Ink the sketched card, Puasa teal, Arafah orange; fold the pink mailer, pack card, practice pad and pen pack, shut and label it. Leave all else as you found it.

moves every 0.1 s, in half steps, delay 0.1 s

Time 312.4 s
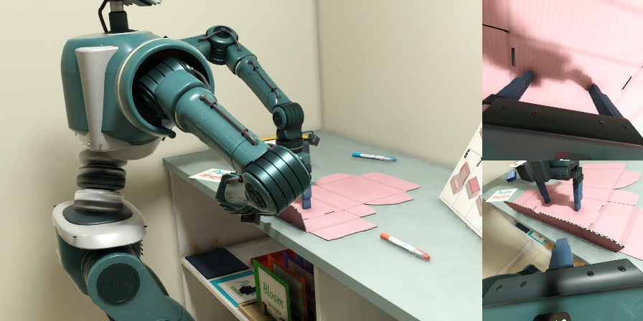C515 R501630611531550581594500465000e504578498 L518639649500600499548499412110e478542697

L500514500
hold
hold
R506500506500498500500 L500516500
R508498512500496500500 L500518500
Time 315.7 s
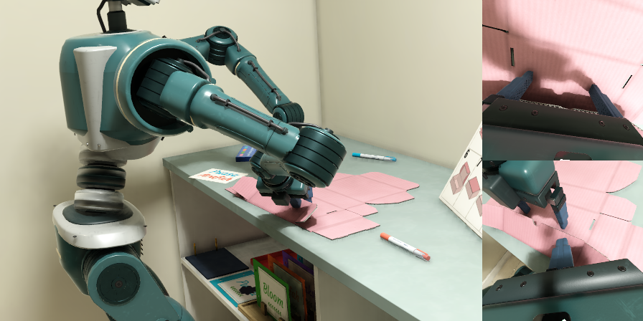C515 R519631624529568568592500460000e521576517 L518639649501600499549499413110e478542696

hold
hold
hold
hold
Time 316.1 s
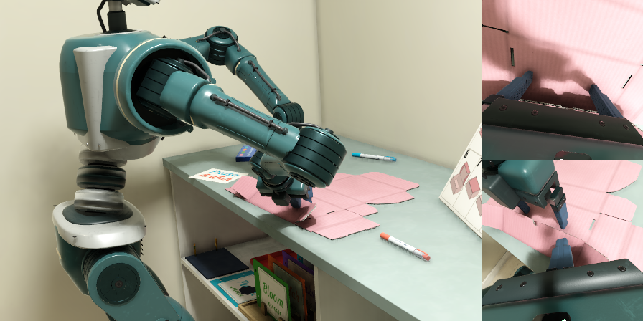C515 R519631625529568567592500460000e521576517 L518639649501600499549499413110e478542696

hold
R513514505
R513518505
R513520505
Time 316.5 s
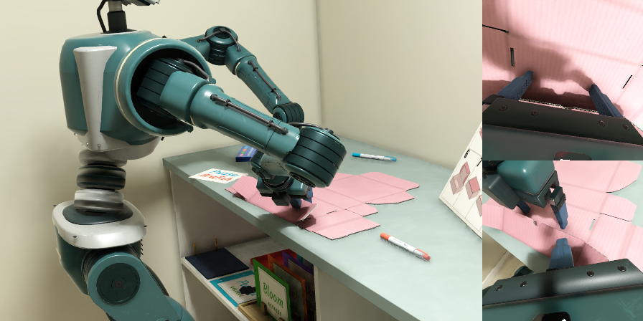C515 R519631625529568568592500460000e521576517 L518639649501600500549499413110e478542696

R513522505
R513524505
R513526505
hold
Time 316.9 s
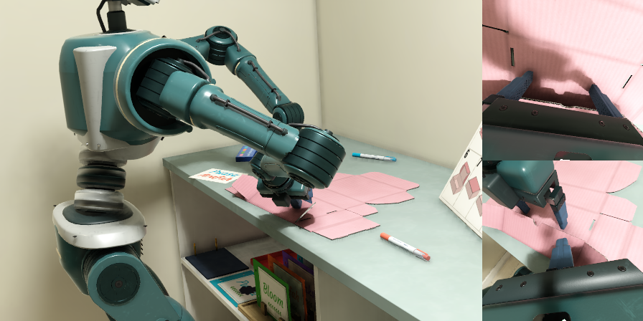C515 R519631625529567568592500460000e521576517 L518639649501600500549499413110e478542696

hold
hold
hold
hold
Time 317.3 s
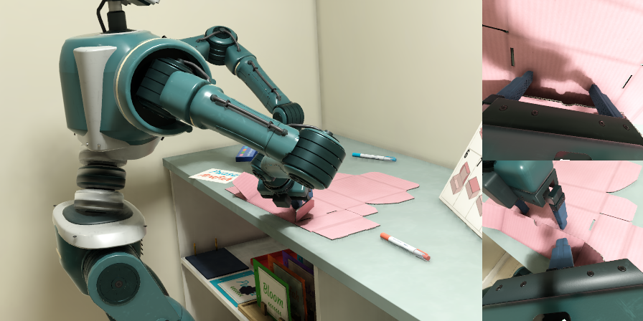C515 R519632625530567568592500460000e521576517 L518639649501600499549499413110e478542696

R508520503499502501500
hold
hold
hold
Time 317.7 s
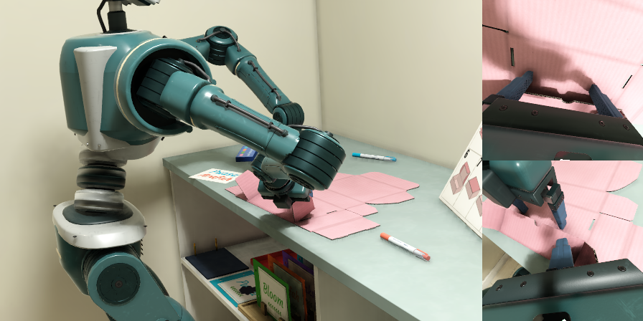C515 R519633625530567568592500460000e521577517 L518639649501600499549499413110e478542696

hold
hold
R504508502
R500500500500500500500
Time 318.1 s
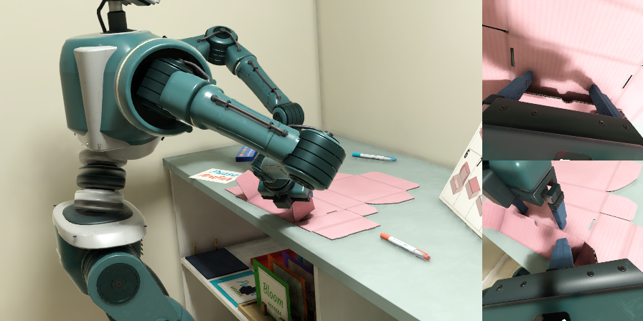C515 R519632625530567568592500460000e521577517 L518639649500600499549499413110e478542696

R494490500503498500500
R487480498504496499500
R482478495507496499500
R476484492510496496500
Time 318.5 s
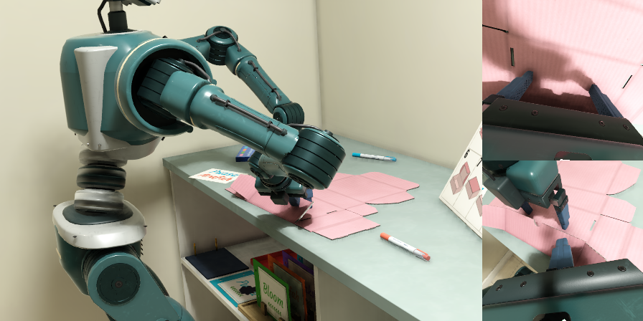C515 R517628624529565570592500462000e520576515 L518639649500600499549499413110e478542697

R473490487510498496500
R472494485510498496500e481502477
R474498484510498496500
R472502485511498497500
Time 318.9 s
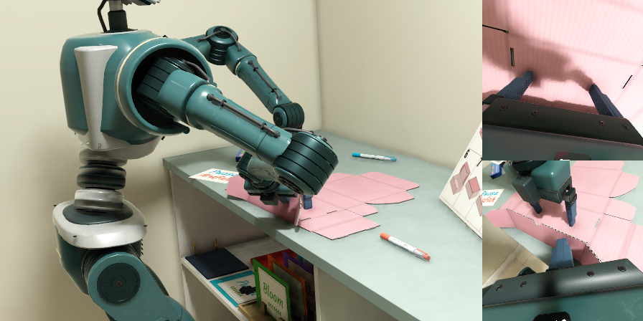C515 R510626621530558575593499463000e516577509 L518639649500600499549499413110e479542696

R472508485509498497500
R475512485507498499500
R480510488504498499500
R487508493504500499500
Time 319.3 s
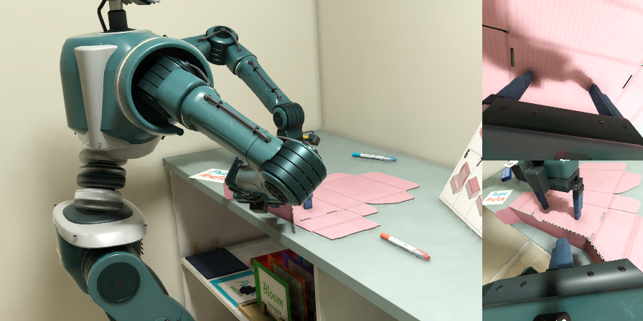C515 R505628618530554579593500465000e511579505 L518639649500600499549499413110e478542696

R494506497503500500500
hold
R501500501
hold
hold
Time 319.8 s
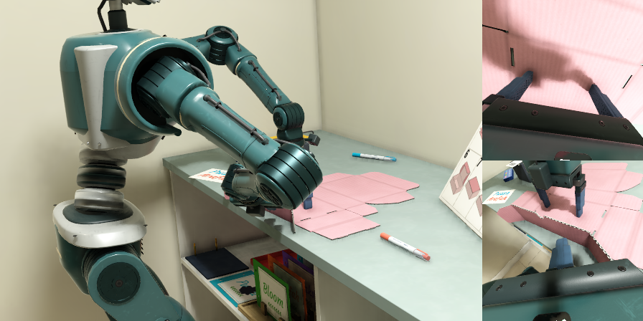C515 R504628617530553580593500464000e510579504 L518639649500600499549499413110e478542696

R504492499506498497500
R507480499514494495500
R511468497521492493500
R514462495524490494500
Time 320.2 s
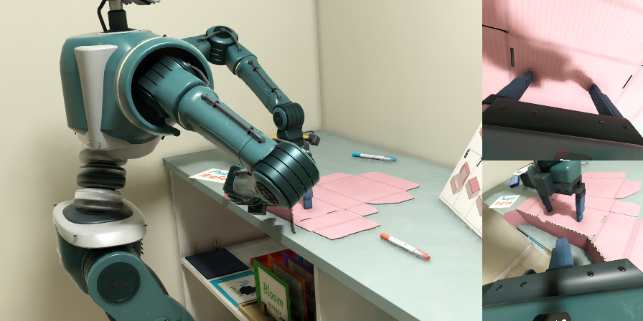C515 R505624617529543585595500468000e507577500 L518639649500600499549499413110e478542696

R526466492
R540474490499498501500
R548484490483502505500
R550494488473504509500
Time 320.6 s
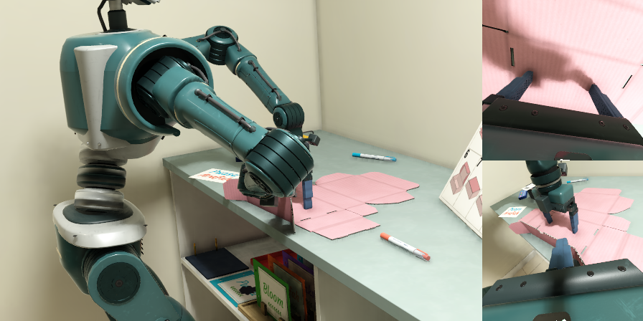C515 R512618614527543586595500470000e507569497 L518639649500600499549499413110e478542696

R551496487469506511500
R550498486469508511540
R548500490470510512540
R547502494471512513540
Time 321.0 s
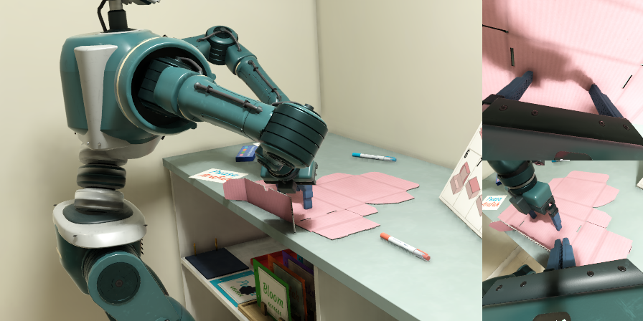C515 R523617612527563572593500465012e514560500 L518639649500600499549499413110e479542696

R545502501473516515540e540474539
R541504505474518516539
R539506507474518516500
R541508505476518515500
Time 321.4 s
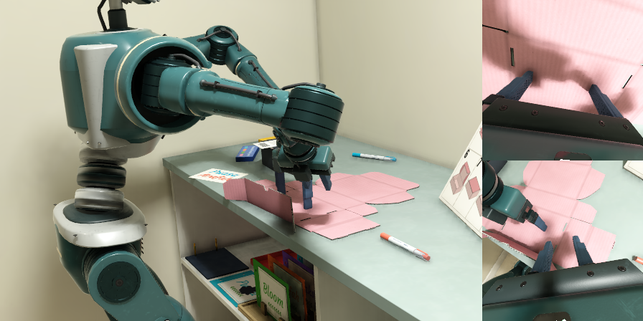C515 R531617612527578557589502455043e520556507 L518639649500600499549499413110e479542696

R541506505476518515500
R540506504476518515500
R539504507477520514500
R539506509477520514540
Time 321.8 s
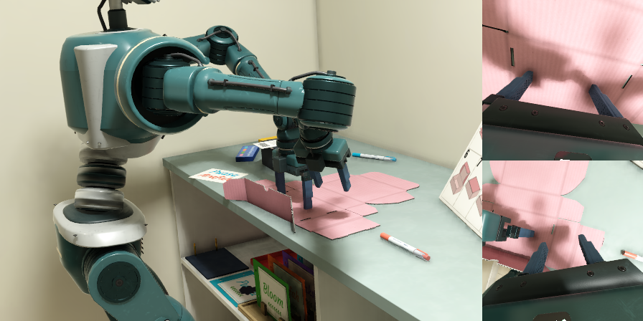C515 R541618613524590536580502440060e529553520 L518639649500600499549499413110e479542696

R536512512477520516540e527486560
R534516518480520516540
R531522523484522518540
R528526529485522519532
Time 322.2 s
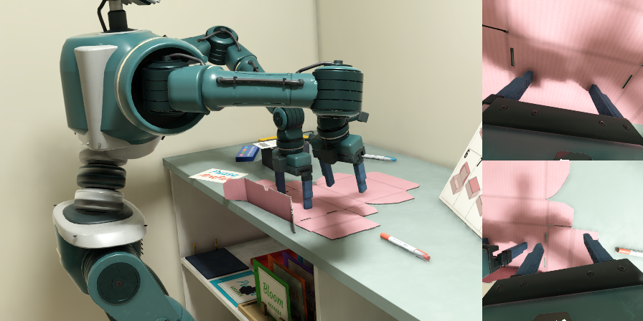C515 R549622617516597518570502428087e534552534 L518639649500600499549499413110e478542696

R527532535487524521500
R529534539488524520500
R526538539490524518500
R523540536491522517500
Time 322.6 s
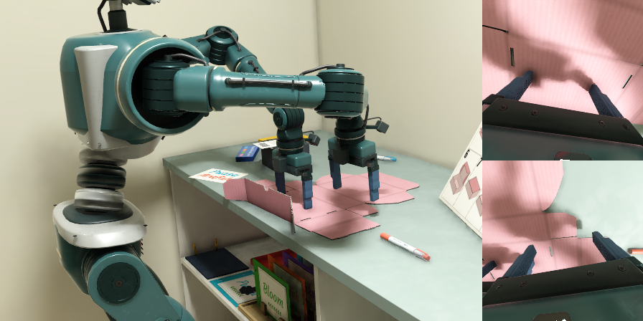C515 R554628624504600508557504418110e536555546 L518639649500600499549499413110e478542696

R516536526494514511500
R508532514
R503526506
R503518503
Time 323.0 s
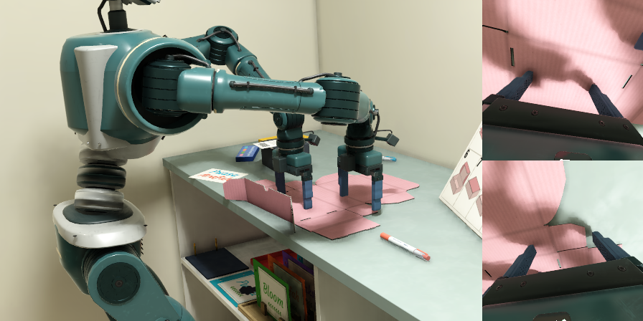C515 R556636629498600504549505413110e536561557 L518639649500600499549499413110e478542696

R501510501
hold
hold
R501502501
hold
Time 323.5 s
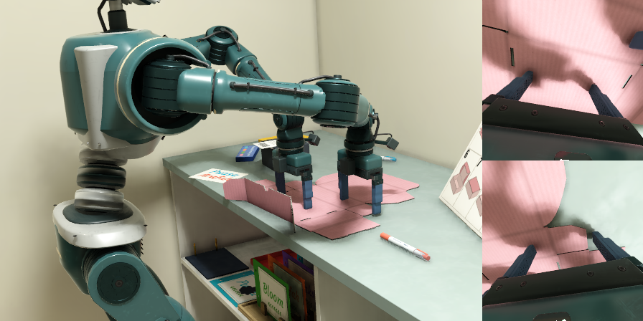C515 R556637629498600504549505413110e536561557 L518639649500600499549499413110e478542696

hold
R501504501
R500506503
R497508503
R497510503
R496510504
